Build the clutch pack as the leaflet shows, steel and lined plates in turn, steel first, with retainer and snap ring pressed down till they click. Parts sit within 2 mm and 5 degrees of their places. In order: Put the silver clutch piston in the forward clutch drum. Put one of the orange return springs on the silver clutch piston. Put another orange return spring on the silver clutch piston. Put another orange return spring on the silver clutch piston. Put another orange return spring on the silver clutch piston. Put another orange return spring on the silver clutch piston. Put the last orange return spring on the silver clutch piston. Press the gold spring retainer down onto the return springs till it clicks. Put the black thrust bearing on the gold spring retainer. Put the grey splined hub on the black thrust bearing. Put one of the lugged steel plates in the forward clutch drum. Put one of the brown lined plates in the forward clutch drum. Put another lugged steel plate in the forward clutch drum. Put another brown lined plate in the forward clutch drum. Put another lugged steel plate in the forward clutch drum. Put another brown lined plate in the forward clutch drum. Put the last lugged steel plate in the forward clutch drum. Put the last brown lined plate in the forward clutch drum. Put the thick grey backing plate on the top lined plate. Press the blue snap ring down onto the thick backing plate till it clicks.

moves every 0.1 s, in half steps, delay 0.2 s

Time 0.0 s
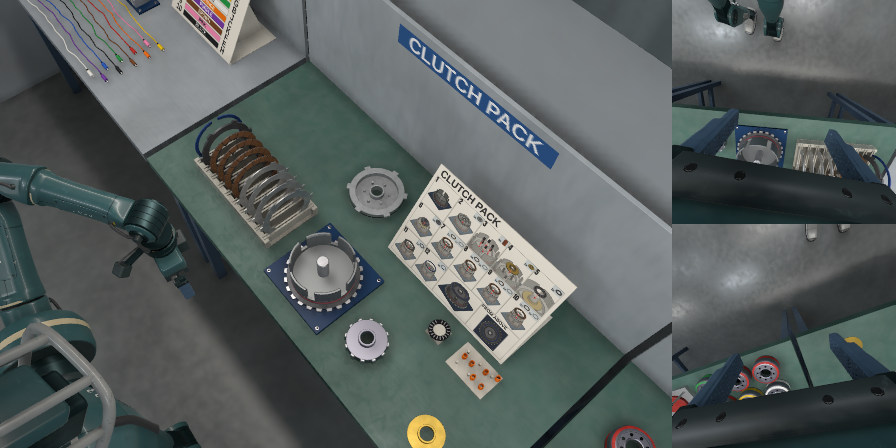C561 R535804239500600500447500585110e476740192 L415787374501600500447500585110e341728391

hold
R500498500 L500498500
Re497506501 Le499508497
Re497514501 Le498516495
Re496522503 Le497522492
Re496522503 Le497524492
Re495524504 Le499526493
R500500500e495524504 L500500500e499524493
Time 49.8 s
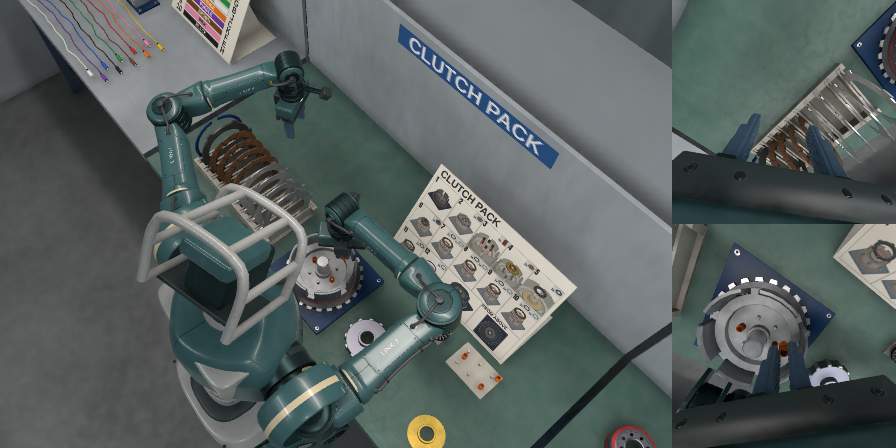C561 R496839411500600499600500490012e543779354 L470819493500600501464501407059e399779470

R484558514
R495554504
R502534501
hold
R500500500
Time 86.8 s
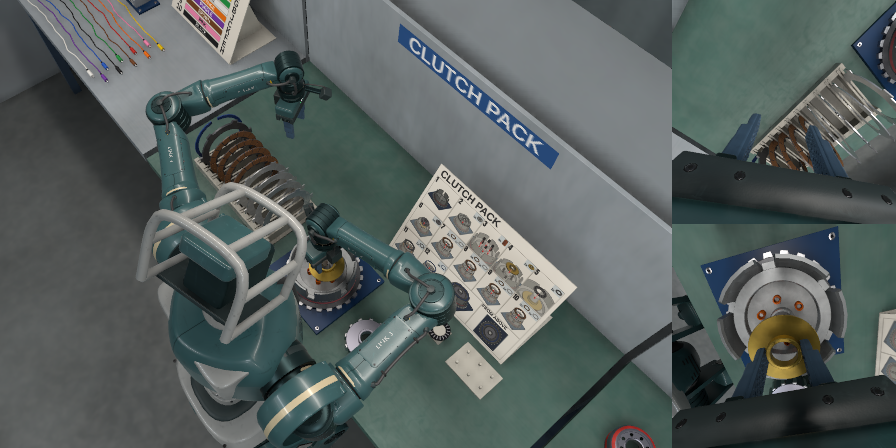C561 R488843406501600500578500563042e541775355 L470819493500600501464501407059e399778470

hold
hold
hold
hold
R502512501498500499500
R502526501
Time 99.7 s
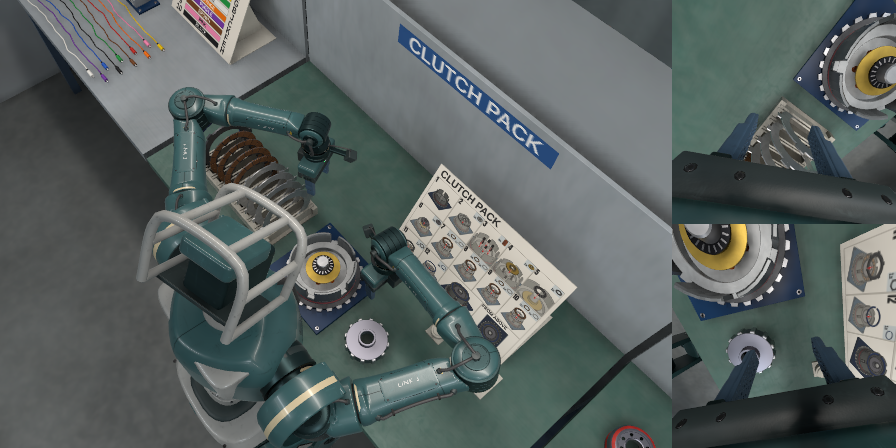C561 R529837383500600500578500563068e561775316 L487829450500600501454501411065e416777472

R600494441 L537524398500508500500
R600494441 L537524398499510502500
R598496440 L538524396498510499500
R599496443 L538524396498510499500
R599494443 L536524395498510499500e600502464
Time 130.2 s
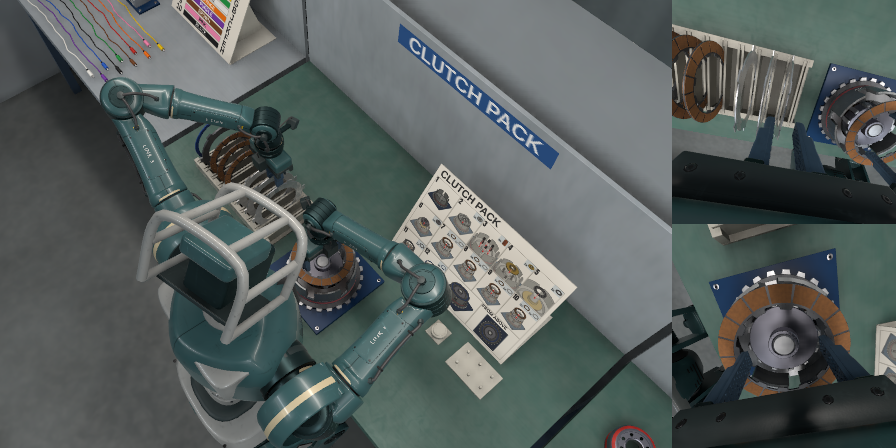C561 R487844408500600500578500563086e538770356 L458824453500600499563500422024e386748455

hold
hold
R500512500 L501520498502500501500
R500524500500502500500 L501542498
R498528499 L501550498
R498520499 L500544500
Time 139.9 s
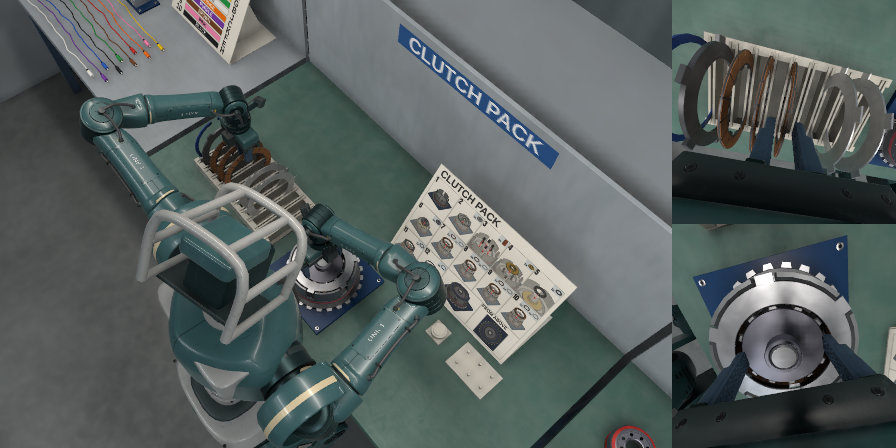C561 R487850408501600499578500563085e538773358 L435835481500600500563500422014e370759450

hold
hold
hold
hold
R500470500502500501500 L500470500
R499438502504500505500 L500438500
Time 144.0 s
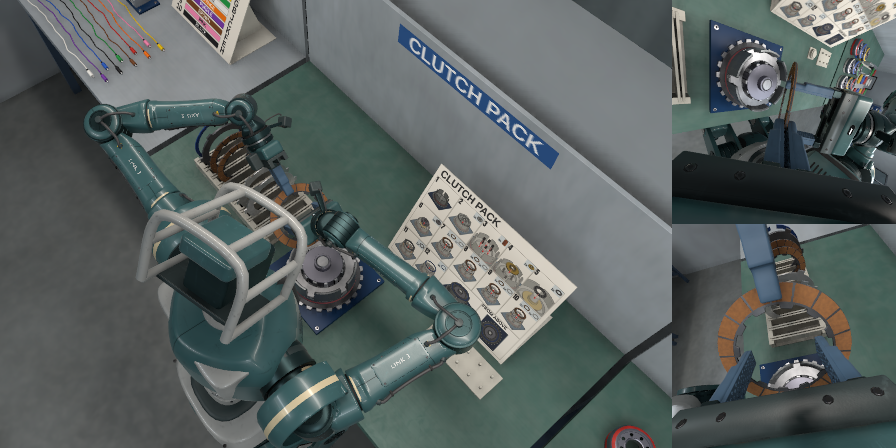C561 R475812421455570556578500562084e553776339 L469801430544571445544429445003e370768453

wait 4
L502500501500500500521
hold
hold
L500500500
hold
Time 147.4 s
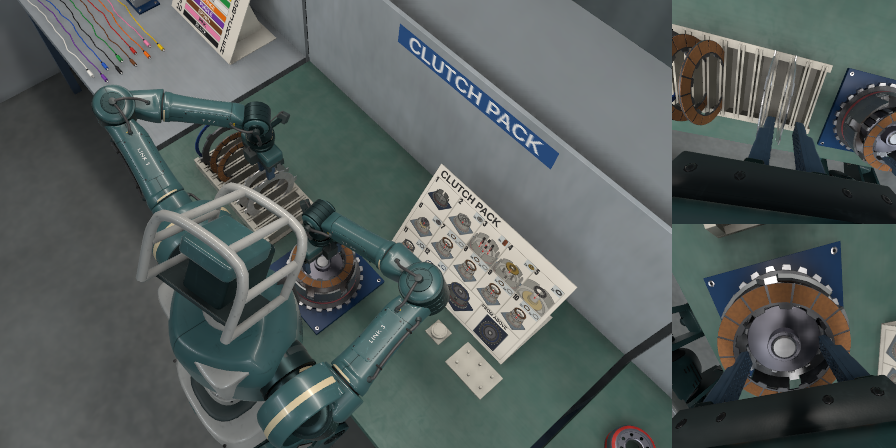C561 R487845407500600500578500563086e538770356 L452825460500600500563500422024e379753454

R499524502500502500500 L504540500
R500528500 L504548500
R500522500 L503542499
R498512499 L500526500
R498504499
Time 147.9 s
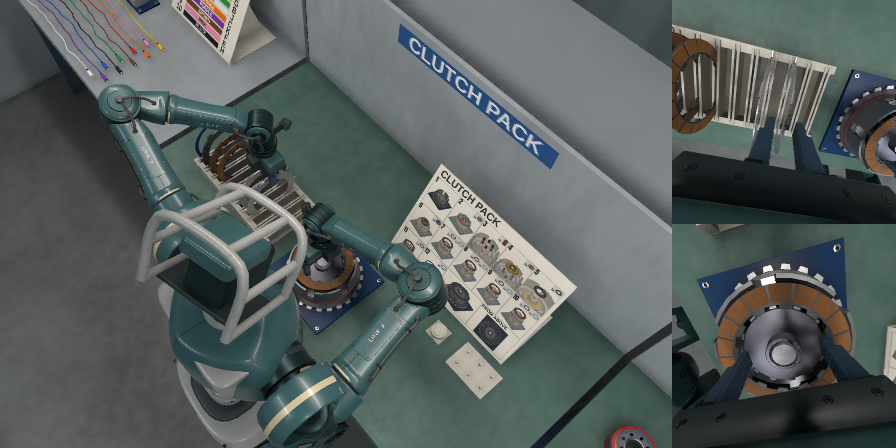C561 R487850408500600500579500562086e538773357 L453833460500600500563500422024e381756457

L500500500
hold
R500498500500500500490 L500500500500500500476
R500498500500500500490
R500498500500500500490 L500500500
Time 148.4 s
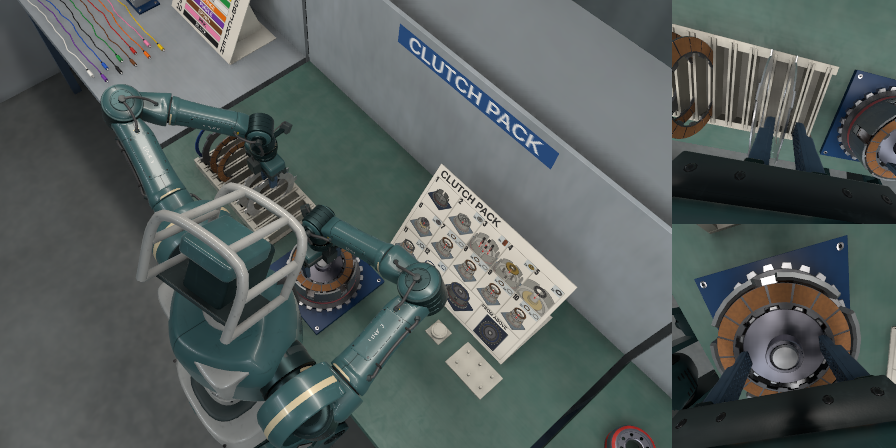C561 R487850408500600500578500562083e538773357 L453835460500600500563500422024e381757457

R502500501500500500496
hold
R500500500
hold
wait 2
R500470500 L500470500
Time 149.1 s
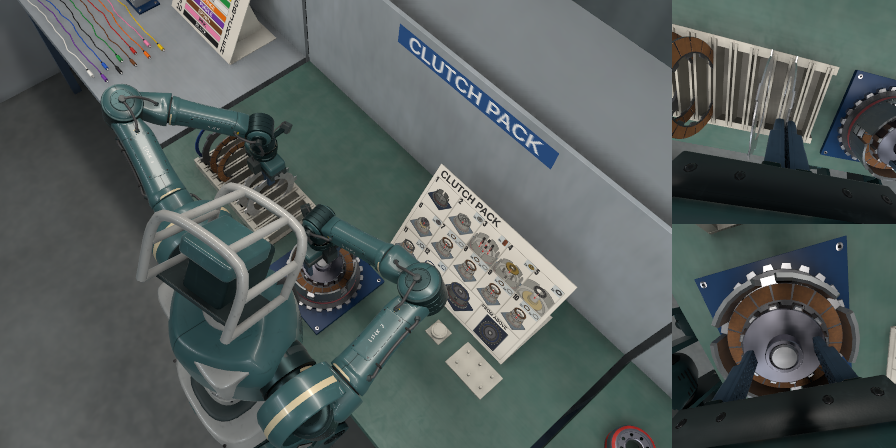C561 R487850408500600500579500562072e538773357 L453835460500600500563500422002e381757457

R499438502504496500500 L500438500
R495426506515490506500 L500408500
R492432512524484510500 L503400495496500498500
R489444517528480512500 L513408480488500492500
R487452516529480513500 L521430464480500483500
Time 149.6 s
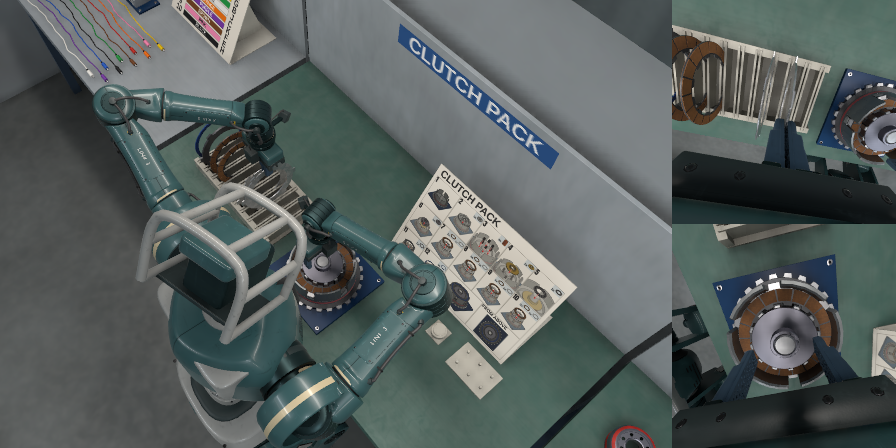C561 R486837409496599510574497567072e541767353 L453818460501600499563499422002e379752452

R487456516529480513500 L527456453473500477500
R487454516528478515500 L529474448470500475500
R487454516528478515500 L529482448469500477500
R486454513531480514500 L529484448469500477500e484542510
R486454513531480514500 L528484447470500475500e487542507
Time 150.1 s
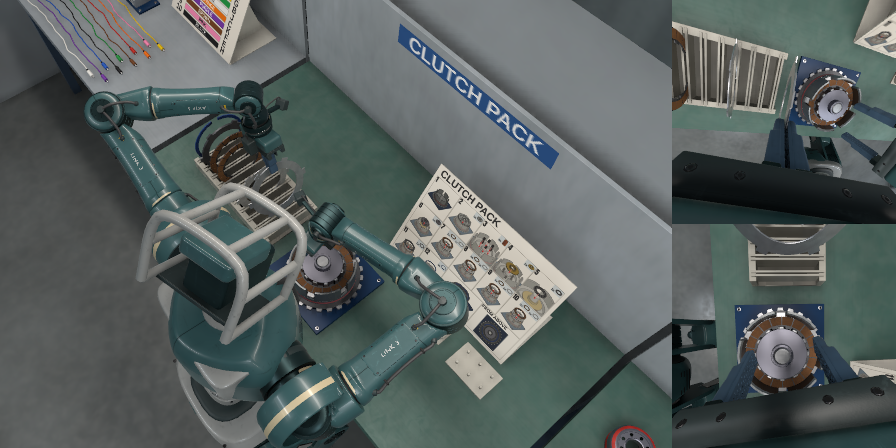C561 R483824413480592533561486578072e548768344 L460807448519595476560469426002e374759453

R486452513529480513500 L528484447470500475500e488540505
R486452513529480513500 L527484448469500477500
R486454513529480513500 L527484451469500477500
R488460510524482510500 L524484458474500480500
R492468507518486509500 L517486466480500483500
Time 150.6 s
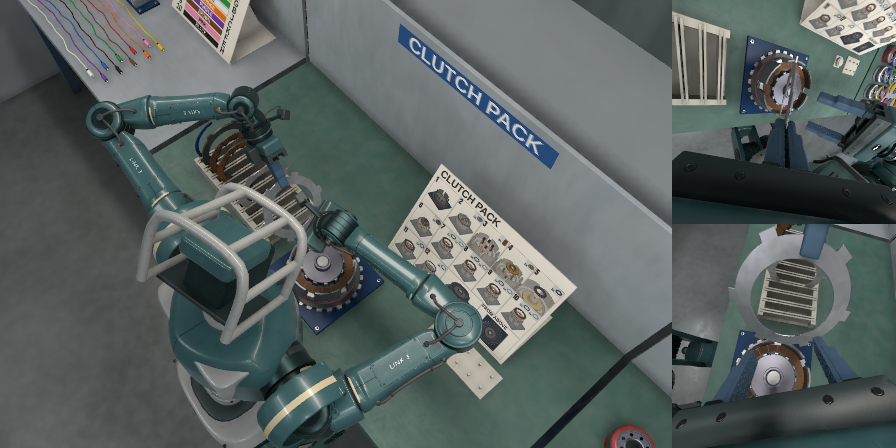C561 R479812417462577551549470582072e554773336 L467803435539579452550438439002e372768454

R495484504511492506500 L509492482
R498494504
L501500498498500499500
hold
hold
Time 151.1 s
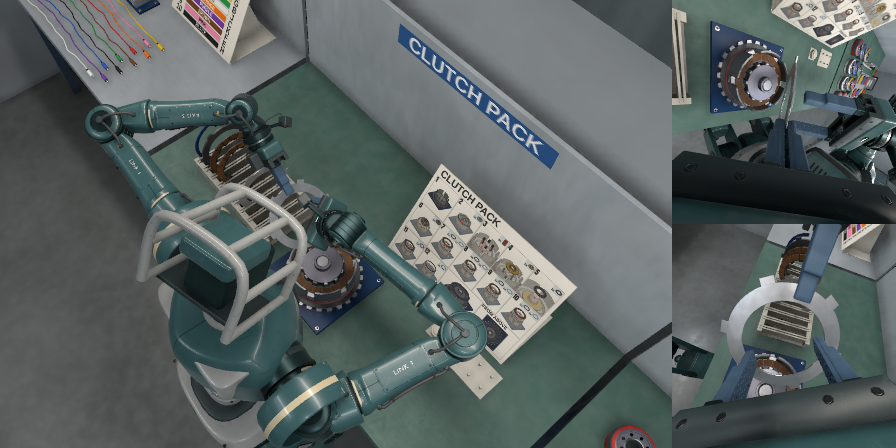C561 R478807418455571555545464582072e555775334 L470801430544571445544429445002e371769454

R495512506
R486522513
R484528519502500501500
R485524517e490504520
R491514509 L500498500
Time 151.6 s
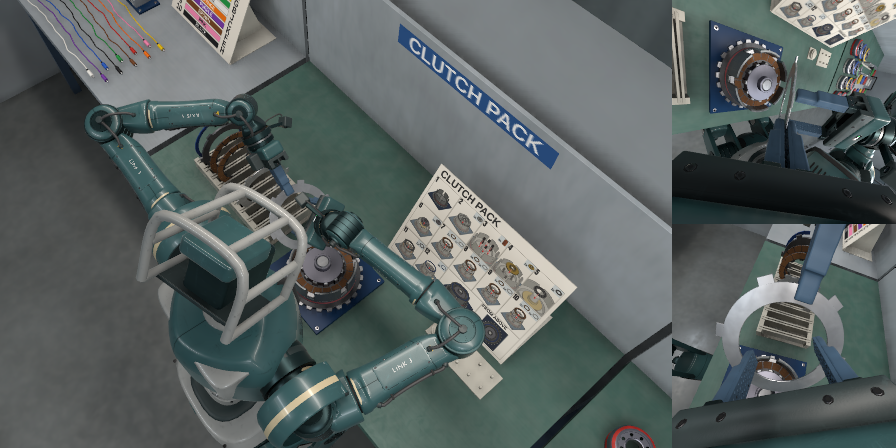C561 R476811420455570555545464582072e554777337 L470801430544571445544429445002e371769454

R496504503
hold
hold
R500500500499500502526
hold
R500500500500500500500
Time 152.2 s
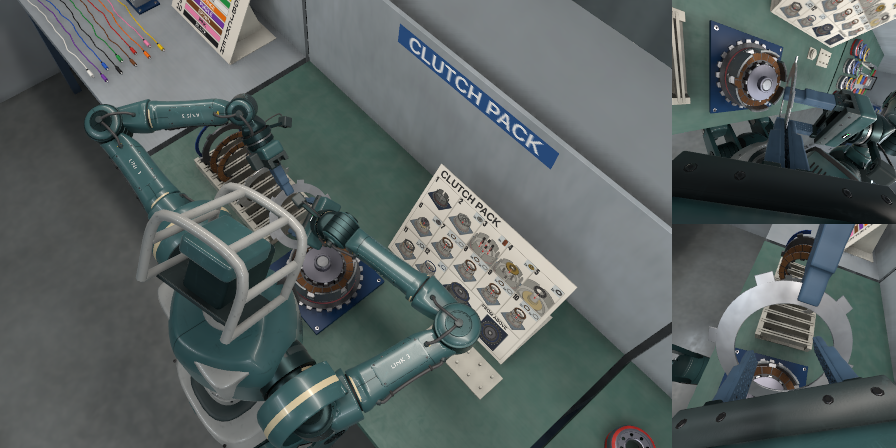C561 R475813421455570555545464582072e553777339 L470801430544571445544429445002e371769454

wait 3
R500500500
hold
hold
L500500500500500500522
hold
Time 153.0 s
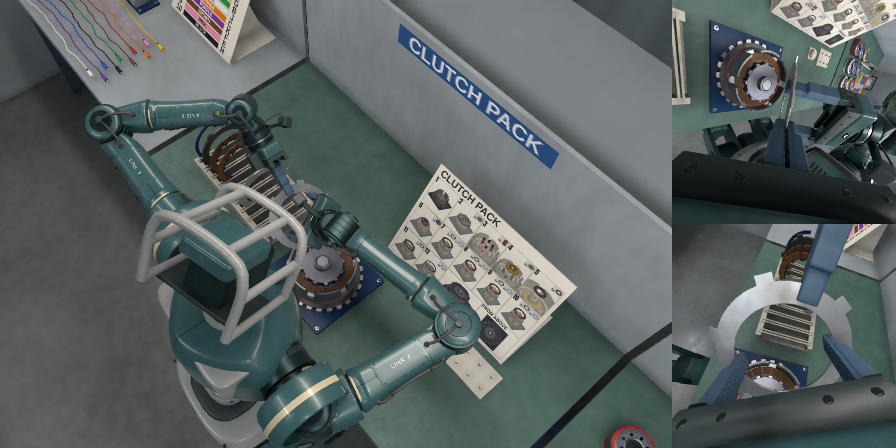C561 R475813421455570555545465582095e553777339 L470801430544571445544429445002e371769454

hold
hold
hold
hold
L494488508
L481468524
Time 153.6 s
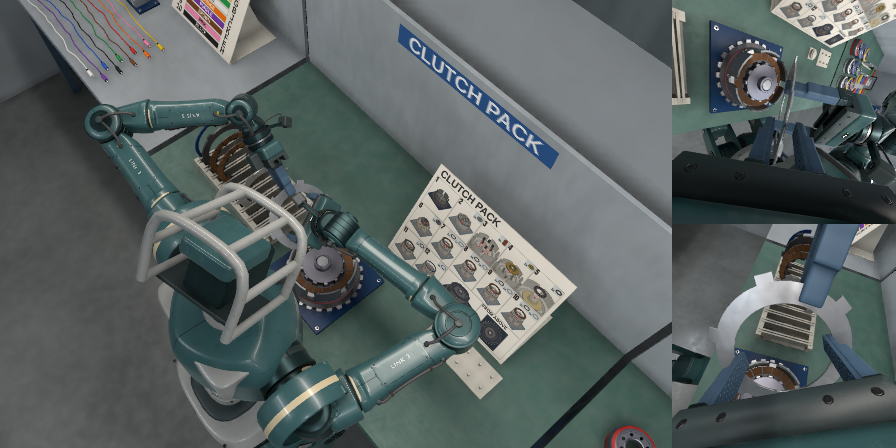C561 R475813421455570555545465582095e553777339 L470801430544571445544429445024e371769454

R504504497496502498500 L464470547504500505500
R508514493489508494500 L452490567514500512500
R513522489481514493500 L445514580524500519500
R515530483476516490500 L443530585529500522500
R516534481472518488500 L443536588528500524500
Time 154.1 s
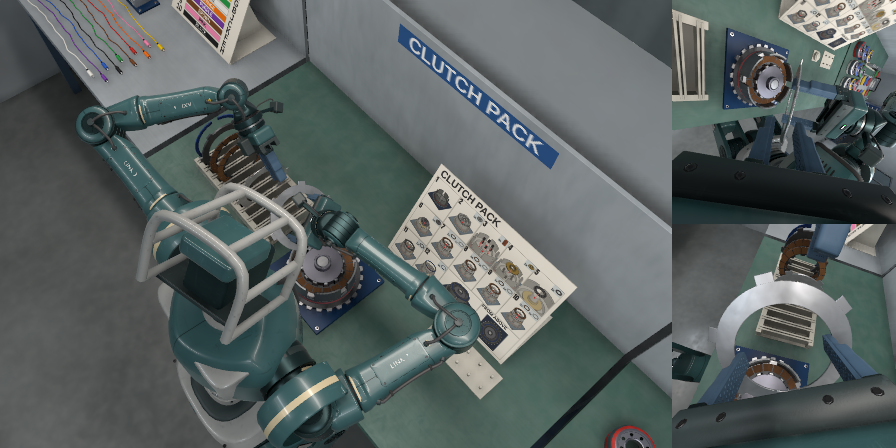C561 R476815421459574553547468582095e552775340 L461797441541576450548435441024e367763448

R516534481472520488500 L442538590530500525500
R518534482472520488500 L441538589530500525500
R519534481473518486500 L442536587530502525500
R518532478472518485500 L442536590530502525500
R517532480471518487500 L442536590530500525500
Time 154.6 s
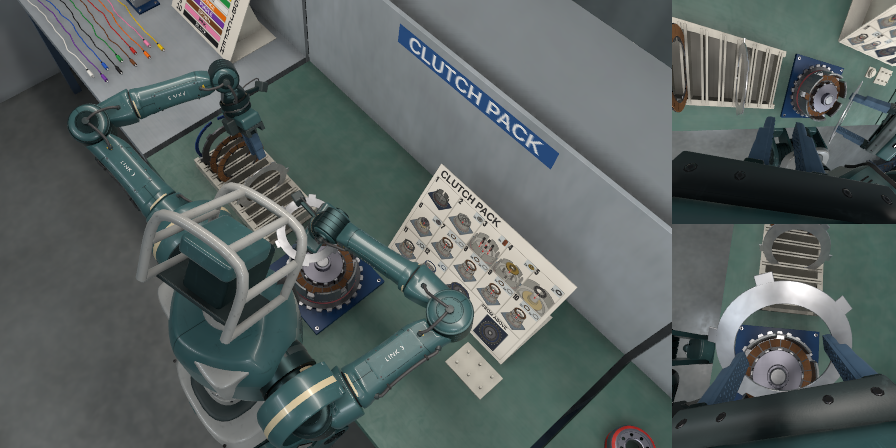C561 R480824416475589538559482579095e548770344 L446806464523593472559464428024e367758446

R517532480472518488500 L444542586530500525500
R517534480472518488500 L447552581529500522500
R517536480472520488500 L459562562523500516500
R516540481472520488500 L477564535513500509500
R513546484477516488500 L493550514
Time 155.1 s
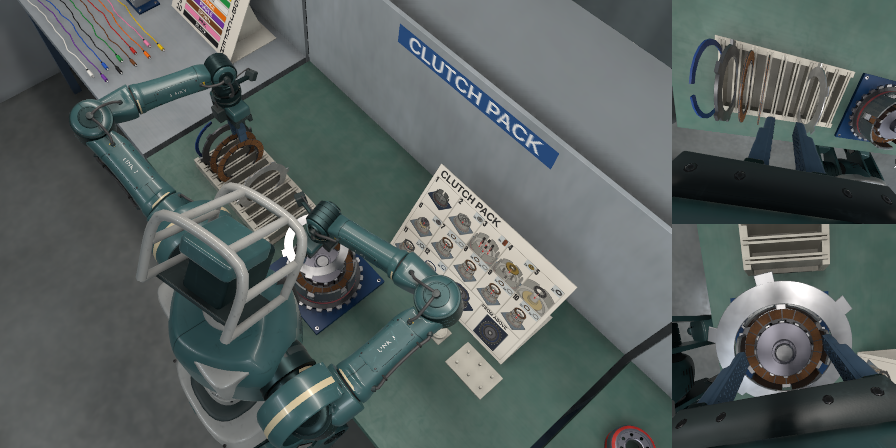C561 R485833411491598517570494571095e543768351 L432817486503600496563495422024e368756446

R508550488482512491500 L498524504
R504540493488508494500
R501520498
hold
R500498500
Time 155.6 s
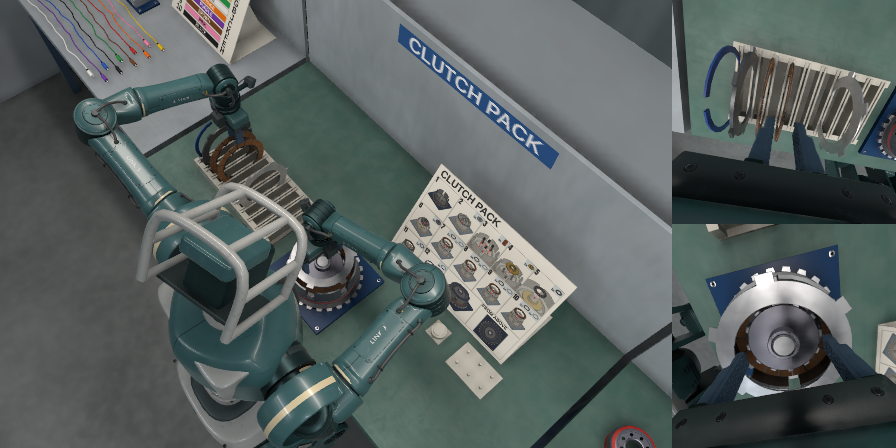C561 R487844407500600500578500563095e539771356 L430825489500600500563500422024e369757447

hold
R500506500 L500512500
R500518500501500503500 L498532499499500502500
R500526500 L498546499
R500526500 L497548501
R499518502 L498534499
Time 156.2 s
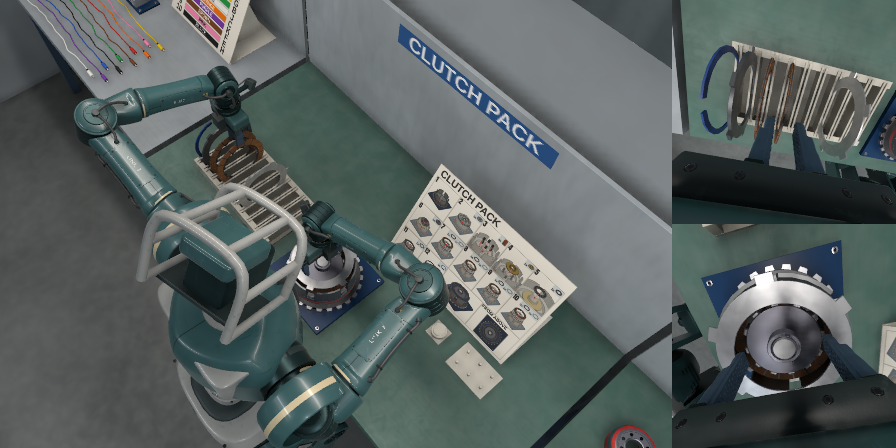C561 R487847407499600500578500563095e539773356 L430829488500600499563500422024e369758448

L500516500
hold
L500500500
hold
R501498498500500500490 L500500500500500500476
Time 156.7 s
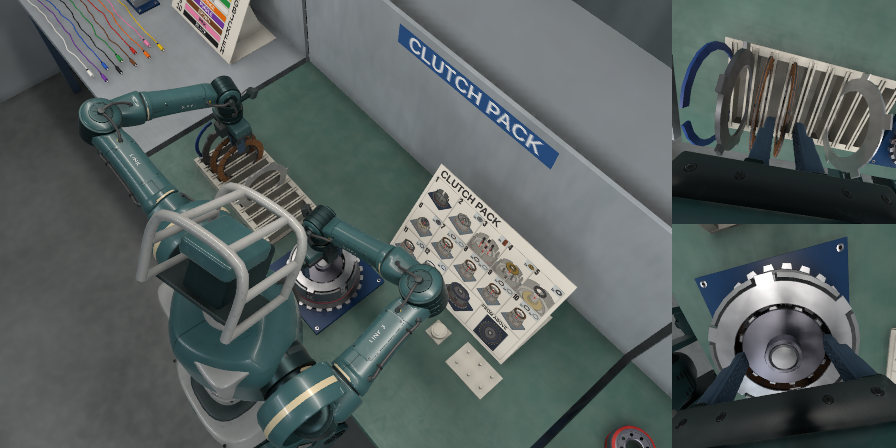C561 R487850408499600501578500563095e539774357 L430835489500600499563500422024e370759449

R501498498500500500490
R500498500500500500490
R500500500500500500486
hold
hold
hold
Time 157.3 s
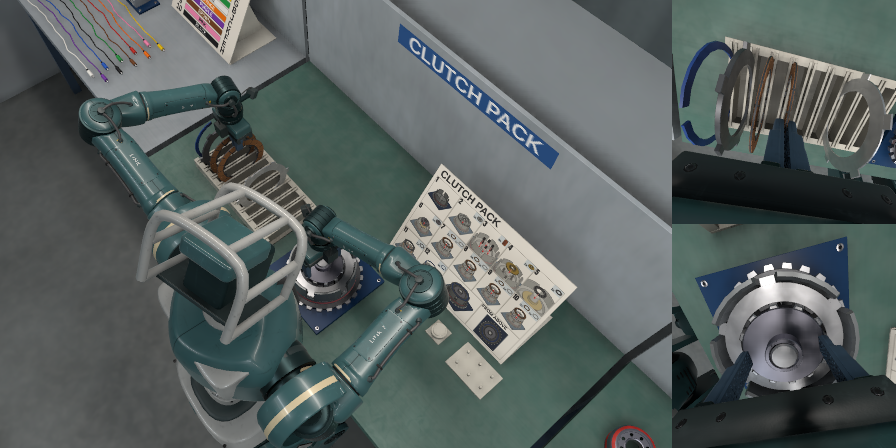C561 R487850408499600501578500563079e539774357 L430835489500600499563500422003e370759449

hold
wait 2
R499470502 L500470500
R496440503504500502500 L500438500
R492424507513500509500 L500410500
R487428511522500518500e529476461 L500396500
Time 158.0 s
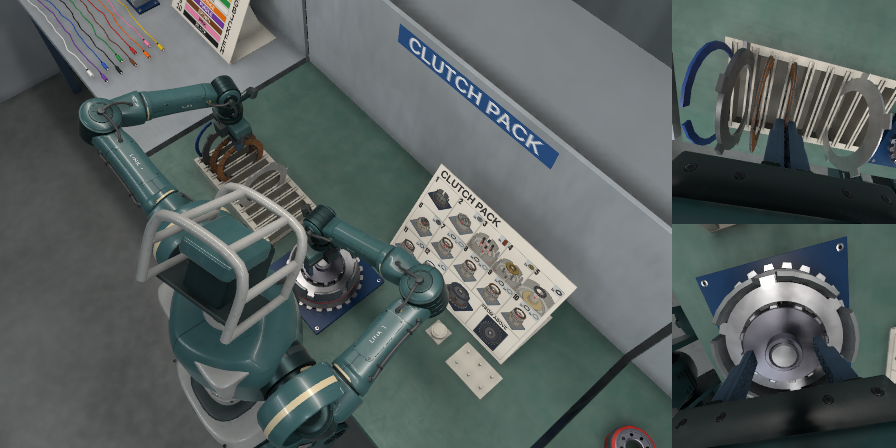C561 R487846408499600501578500563072e539771356 L430832489500600499563500422003e369757448

R485434517528500524500e535484455 L502390501
R484442519530500525500 L503388499
R485446517530500525500 L505390496
R485446517528500524500 L510398485497500496500
R485446517528500524500 L530434455488500489500
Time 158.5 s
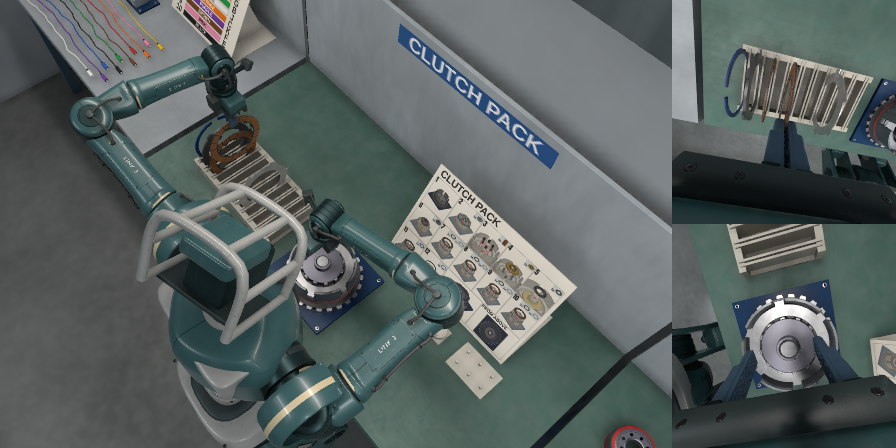C561 R484829411482596523578500563072e547768345 L430804488500600499563500422003e370751445

R483446516528500524500 L551474423476500481500
R483444516530500525500 L563504404472500476500
R485446517528500524500 L567516402470500475500
R486454513524500519500 L568520400469500477500
R490464511519500515500 L568520400469500477500
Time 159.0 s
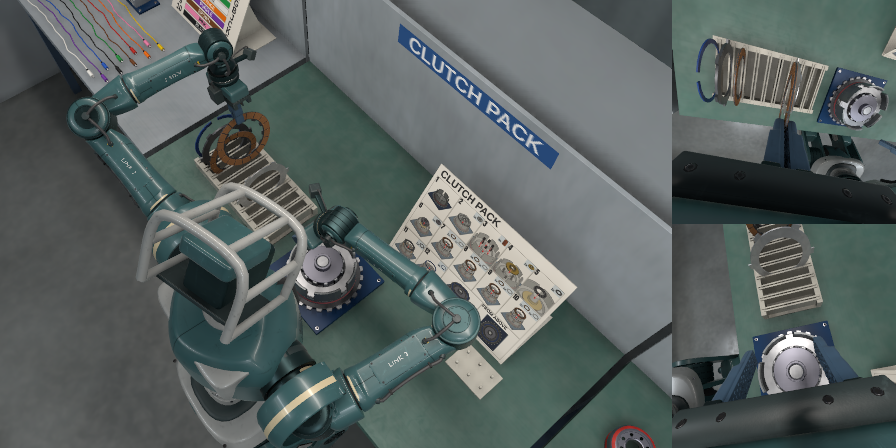C561 R479814416462580546578500563072e553772336 L441793472514598483561478424003e369753445

R495480506512500508500 L567518402470500475500
L565518401470500475500
L565516401470498475500
R500500500 L566516403470498475500
L557512417473500479500
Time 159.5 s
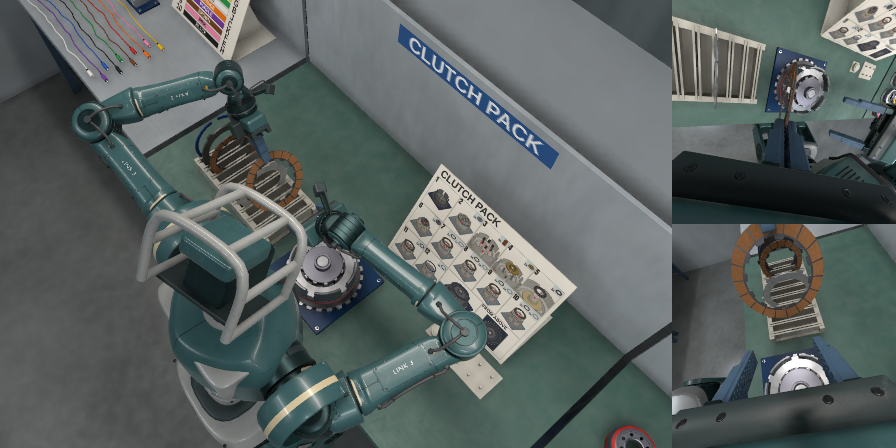C561 R478808417456571555578500563072e555774334 L458798446533585459553447434003e368762449

L543510434479500485500
L526506464487500491500
hold
hold
hold
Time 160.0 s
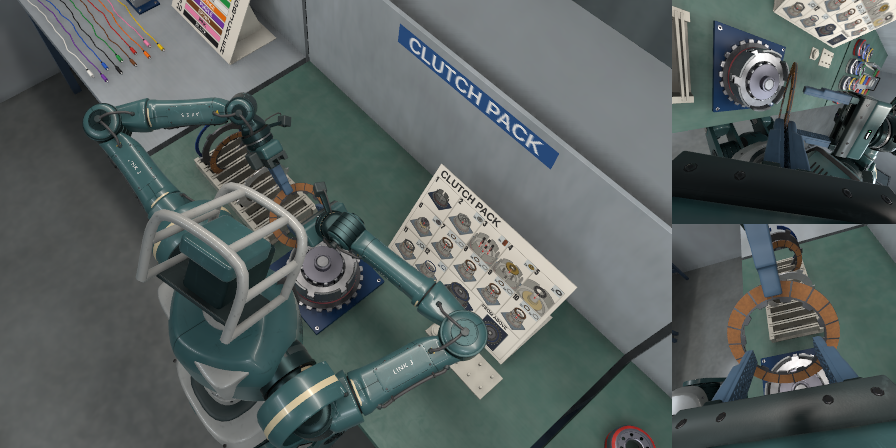C561 R478808417456571555578500563072e555774334 L469801430544571445545430445003e371768453

R494508508501500503500
R487518516
R485524519501498503500
R487522516
R493512510
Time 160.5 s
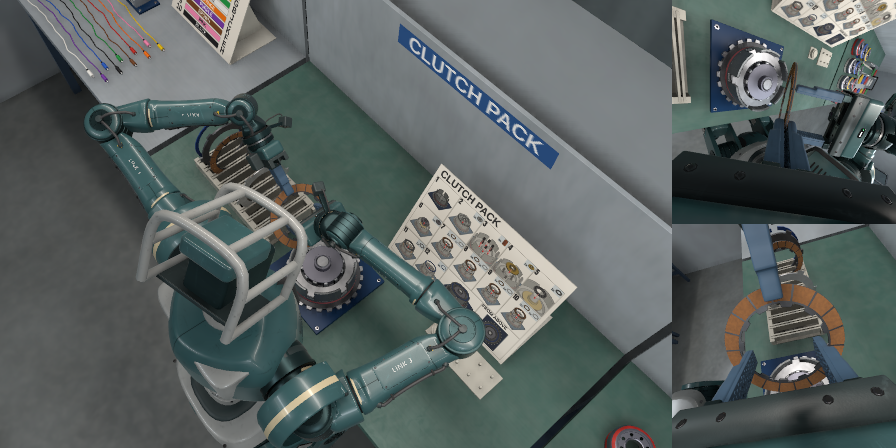C561 R476811420454570555577501563072e554776337 L469801430544571445545430445003e371768453

hold
hold
hold
R500500500500500500516
hold
hold
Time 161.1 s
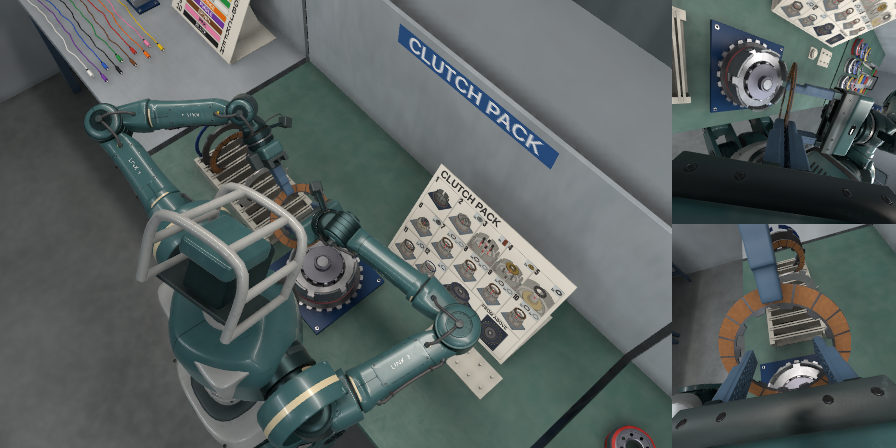C561 R475812421454570555577501564074e553777338 L469801430544571445545430445003e371768453

hold
hold
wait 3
L500500500501500498521
hold
hold
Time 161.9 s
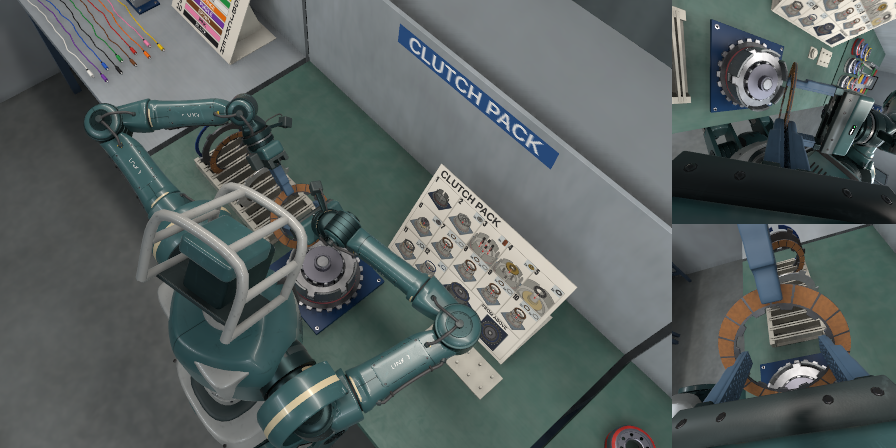C561 R475812421454570555577501563085e553777338 L469801430544571445545430445009e371768453

hold
hold
hold
L494488508
L482470522
R502506496496500498500 L471470539504500505500
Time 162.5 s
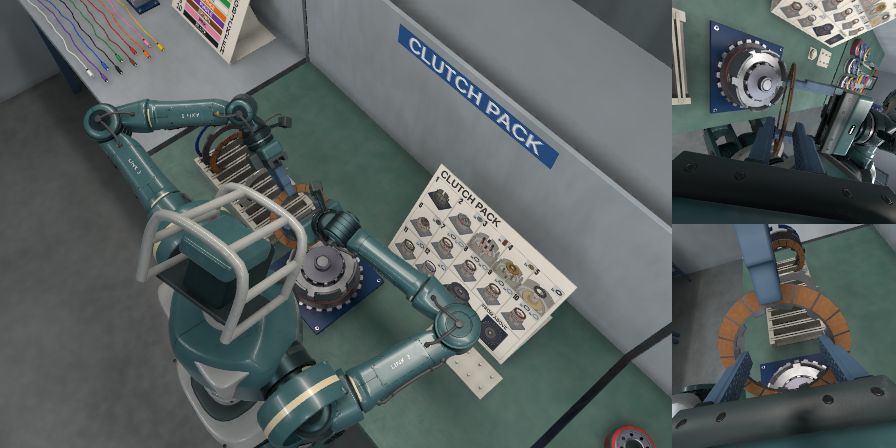C561 R475812421454570555577501564085e553777339 L469800430544571445544429445024e370767453

R507516490488500492500 L465490550514500512500
R515528485481500484500 L467512555524500519500
R519536481477500479500 L469528556527500523500
R520540479475500478500 L471534552528500524500
R520542479473500477500e483474520 L472534551529500522500
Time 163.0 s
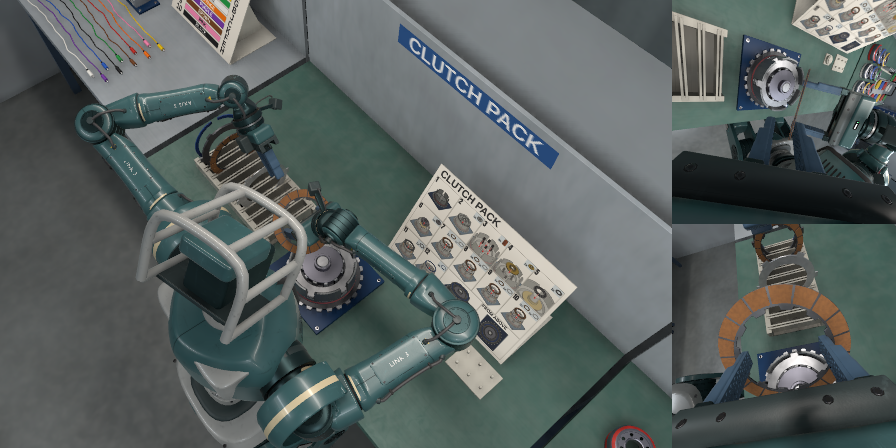C561 R477818419462580546577501563085e552774340 L461799443535583456552444436024e369762450

R521540477472500476500e479470523 L472534551529500522500
R521540477472500476500 L469532551528500524500
R521538477473500477500 L471532552528500524500
R521538477473502477500 L472534551529500522500
R521542477472502476500 L472540551527500521500
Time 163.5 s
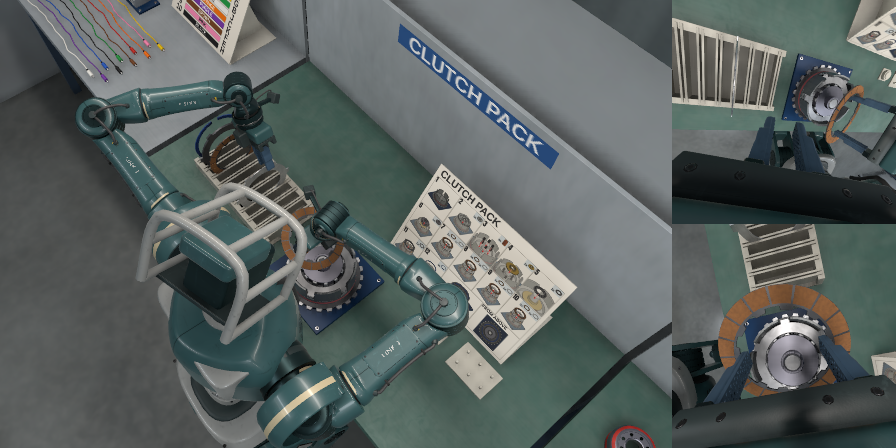C561 R482829413480595524577500563085e546769347 L453808456516596479561474425024e371756449

R518546478471500478500 L470554550527500521500
R515550483476500481500 L477562540522500518500
R511554488483500485500 L488562523512500511500
R506544492489500490500 L495546509505500503500
R502522496 L497522501
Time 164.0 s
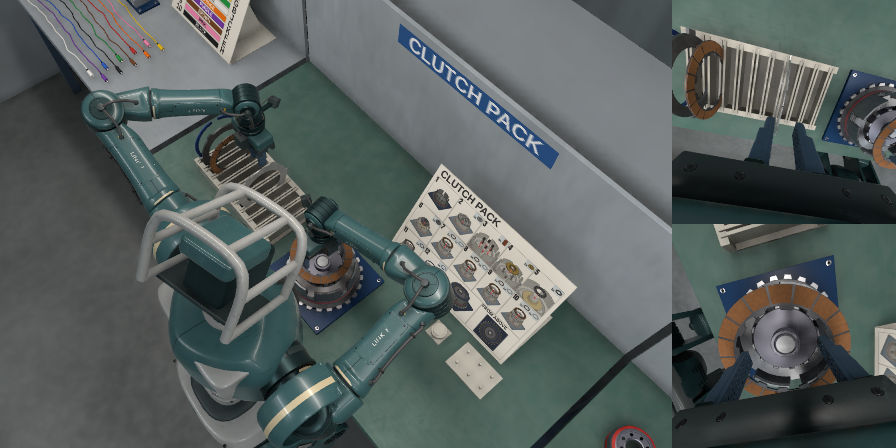C561 R487842408498600502578500563085e539769355 L447822467500600499563499422024e375753451

hold
hold
hold
R499512502 L502522501
R496524503 L504542500e511508513
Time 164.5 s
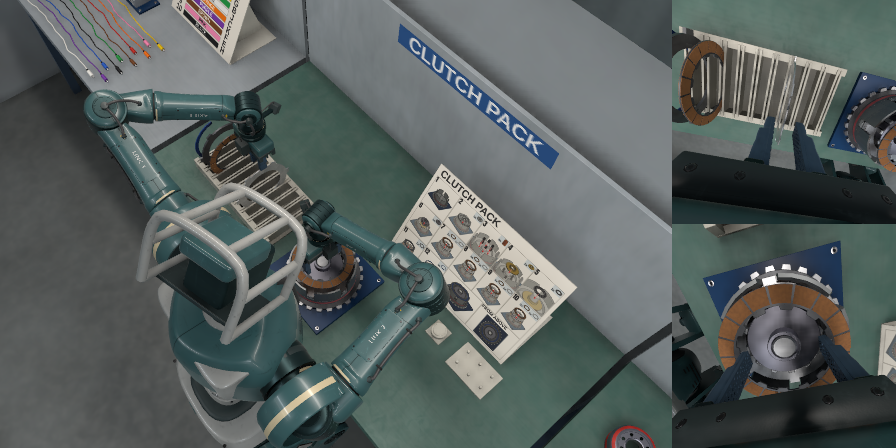C561 R487845407500600500578500563085e539770356 L447825467500600500563500422024e375754451

R496528503 L503550499
R497522501 L500542500
L501524498
R500502500 L500508500
L500500500
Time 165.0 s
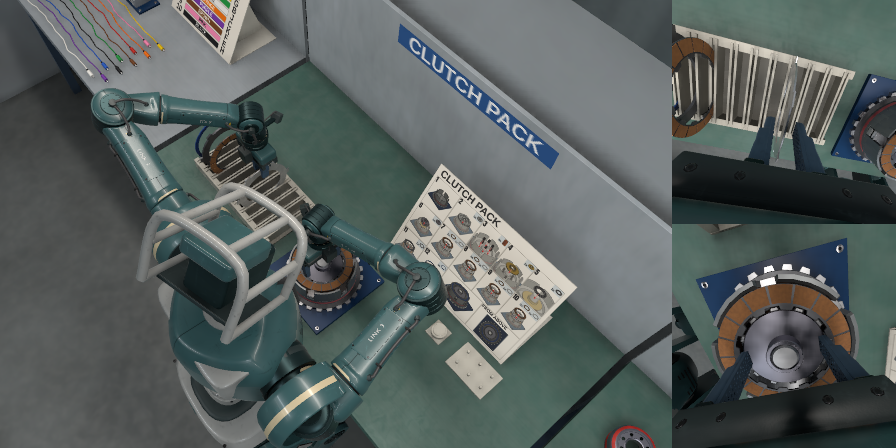C561 R487850408500600500578500563085e538773358 L447835467500600500563500422024e377757454

hold
R500500500500500500490 L500500500500500500476
R500500500500500500490
R500498500500500500490
hold
R501500498
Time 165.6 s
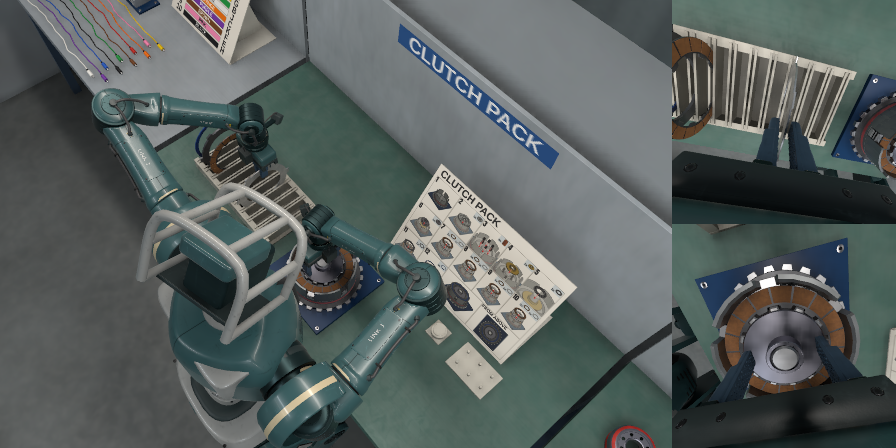C561 R487850408500600500578500563075e538773358 L447835468500600500563500422005e377757454

hold
hold
hold
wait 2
R499470502502500501500 L500470500
R498438504504498502500 L500438500
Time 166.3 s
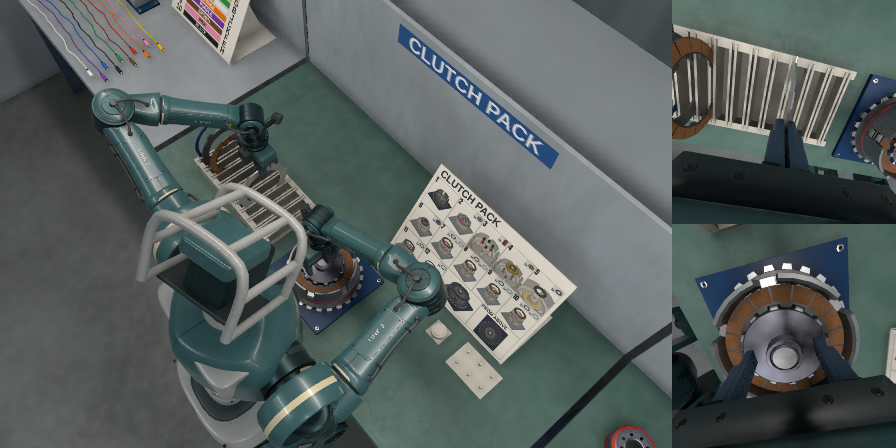C561 R487850408500600500578500563072e538773357 L447835468500600500563500422002e377757454

R495426506514492507500 L501408498
R492432512523484512500 L503398495498500499500
R490442515528480512500 L516408477490500493500
R487450516529480513500 L527428456479500485500
R487456516529480513500 L535456441473500479500
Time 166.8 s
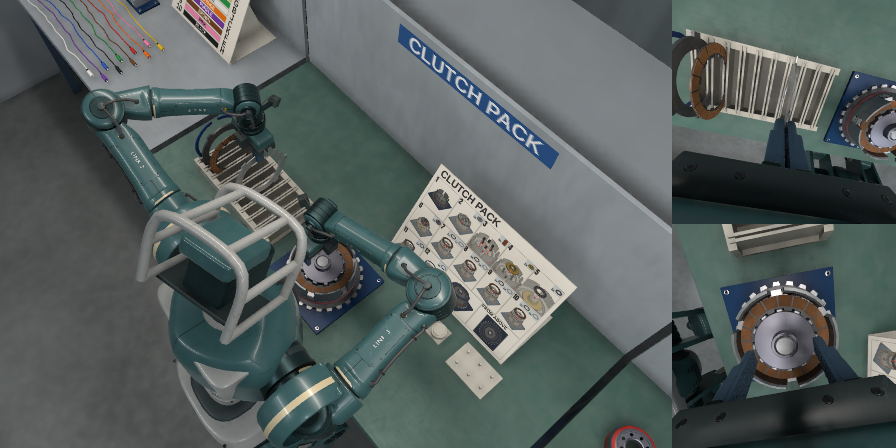C561 R485834410492599514572495570072e543767351 L448814465502600497563496422002e375751449

R488456514529480513500 L538476436470500475500
R488454514529478513500 L539484433470500475500
R486454513529478513500 L538484434470500475500
R486454513531480514500 L538484434470500475500
R486454513531480514500 L538484434468500475500
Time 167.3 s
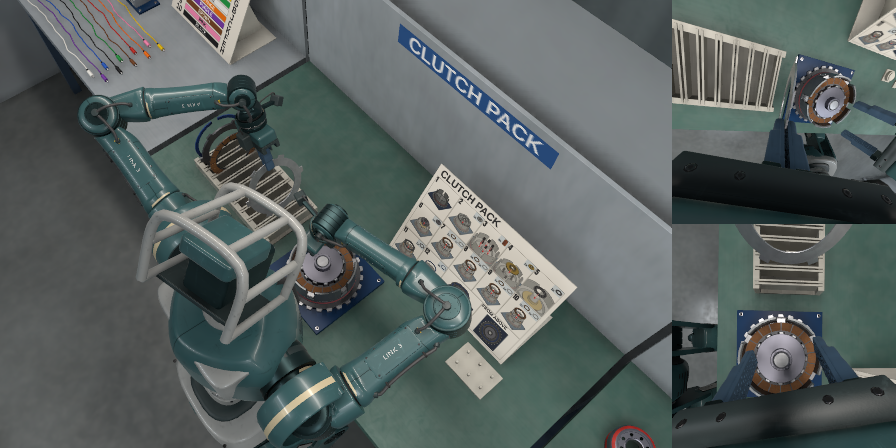C561 R482822414476590537558483579072e549769342 L458806449523593472558463428002e372758451

R488452514529480513500 L538484434468500475500
R487454511528480512500 L537482438469500477500
R488460510524484510500 L531484449474500480500
R491468509520488510500e511514483 L526486459481500484500
R495482504511492506500 L514492478488500492500
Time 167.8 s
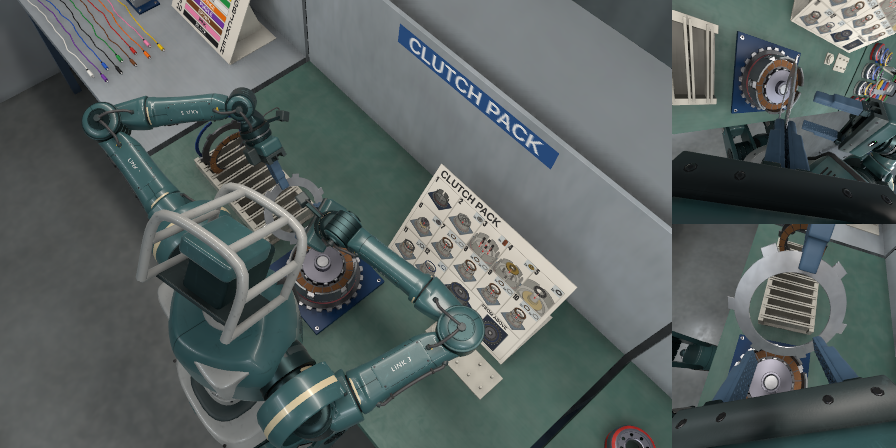C561 R479810417459574553547467582072e554774335 L468802433541575449547434442002e371767453

L504496493495500497500
L500500500
hold
R499502502
R492510507
R485520515
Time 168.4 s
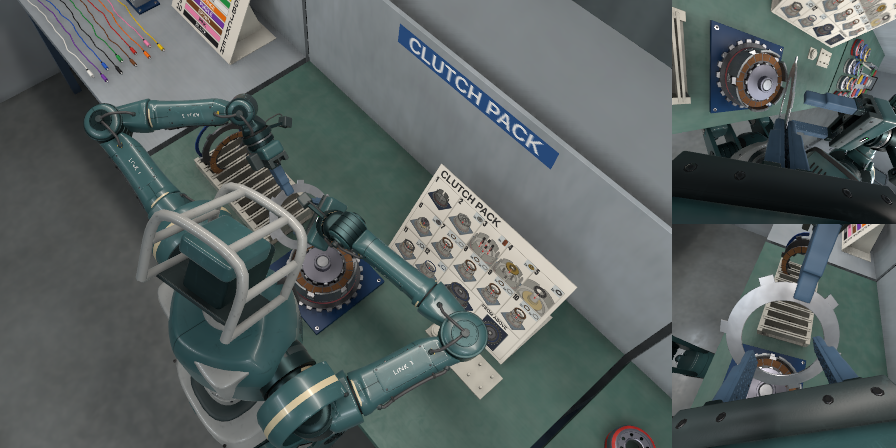C561 R478807417455571555545465582072e555775334 L470801430544571445545430445002e371768453

R484526519
R485524517500502500500
R490514511
hold
hold
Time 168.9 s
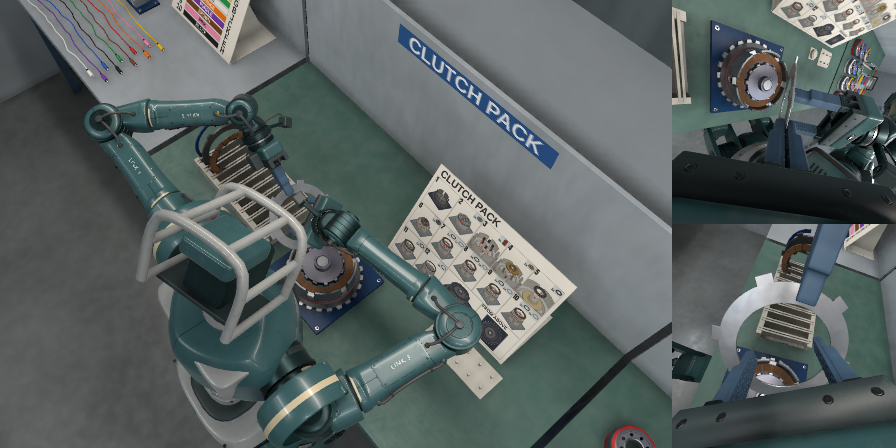C561 R475812421456571555546465582072e553777339 L470801430544571445545430445002e371768453

hold
R501500498500500500526
hold
hold
hold
